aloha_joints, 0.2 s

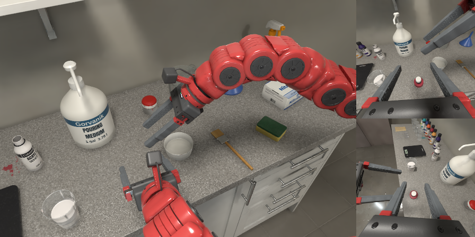R joints -13 30 -23 8 8 -25 169, 551 436 292, 22 68 -70, 95 -31 0, 49. L joints 74 10 -4 33 62 -39 157, 504 477 248, 88 -7 -47, -7 -100 0, 80. Torso joints 765. Camera 153 552 746, 64 -31 -71, -45 -89 -2
[1.296, 0.173, -0.075, 0.572, 1.083, -0.684, 2.736, 1.00, -0.234, 0.517, -0.407, 0.136, 0.140, -0.438, 2.947, 0.61, 0.765]

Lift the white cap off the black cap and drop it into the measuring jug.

[1.295, 0.169, -0.072, 0.571, 1.084, -0.681, 2.725, 1.00, -0.232, 0.515, -0.410, 0.135, 0.135, -0.435, 2.946, 0.61, 0.740]
